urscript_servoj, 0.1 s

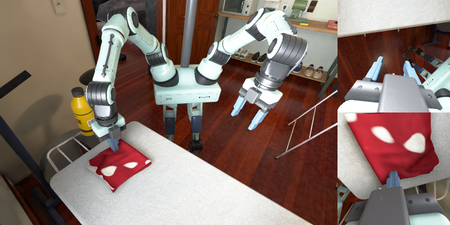R joints 12 33 -7 79 -16 58 -47, 449 -367 897, 0 0 -100, 59 -81 0, 0. L joints -10 41 14 57 -20 83 -42, 500 64 1036, -2 -18 -98, -89 -44 10, 59. Torso joints 326. Camera 900 -243 1400, -77 12 -62, 13 99 3
servoj([0.2176, 0.5710, -0.1181, 1.3793, -0.2760, 1.0102, -0.8280]) # right
rq_move(255) # right
servoj([-0.1722, 0.7226, 0.2417, 0.9895, -0.3478, 1.4405, -0.7274]) # left
rq_move(94) # left
set_torso([0.326])

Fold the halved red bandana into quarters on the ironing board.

servoj([0.2195, 0.5759, -0.1182, 1.3803, -0.2760, 1.0041, -0.8282]) # right
